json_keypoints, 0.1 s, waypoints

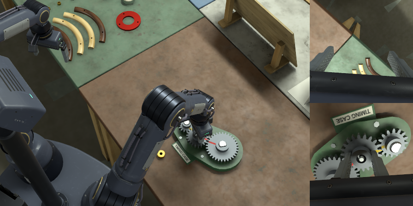R 455 -268 72, 1 0 -100, 57 82 0, 37. L 383 300 250, 0 0 -100, -26 97 0, 108. Camera -258 -590 1569, 43 30 -85, 53 -85 -4
{"right": {"points": [453.6, -267.7, 192.3, 438.6, -291.5, 72.2, 470.8, -244.5, 72.4]}, "left": {"points": [383.6, 300.6, 370.2, 366.4, 362.2, 250.2, 399.8, 238.7, 250.2]}}

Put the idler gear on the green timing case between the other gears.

{"right": {"points": [453.0, -268.3, 188.5, 448.2, -276.5, 68.4, 459.3, -259.8, 68.5]}, "left": {"points": [383.3, 300.0, 370.4, 365.5, 361.6, 250.5, 400.2, 238.5, 250.3]}}
